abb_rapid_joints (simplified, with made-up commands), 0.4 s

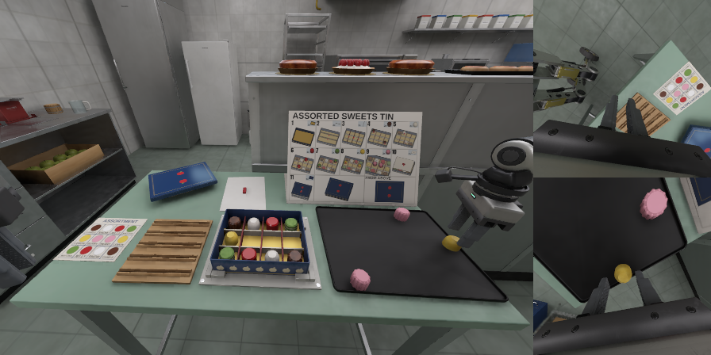R joints 83 84 -83 91 90 -90 -55, 389 -502 914, 0 1 -100, 88 -47 -1, 46. L joints 97 79 -72 128 107 -108 -19, 308 310 1032, 0 0 -100, 94 34 0, 16. Torso joints 375. Base. Camera 129 -9 1269, 84 -9 -54, -10 -99 0
T_ROB_R: MoveAbsJ [82.6,84.0,-83.1,90.7,89.5,-89.8,-55.0], v10, fine, tool0;
T_ROB_R: g_MoveTo 46.0;
T_ROB_L: MoveAbsJ [97.1,79.3,-72.4,127.7,106.7,-108.1,-18.6], v10, fine, tool0;
T_ROB_L: g_MoveTo 15.9;
Set_torso [375.3];
Set_base [0.0,0.0,0.0];

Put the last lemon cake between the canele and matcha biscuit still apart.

T_ROB_R: MoveAbsJ [80.4,83.9,-84.1,90.6,88.7,-86.5,-55.2], v50, fine, tool0;
Set_base [-0.1,-0.1,0.0];
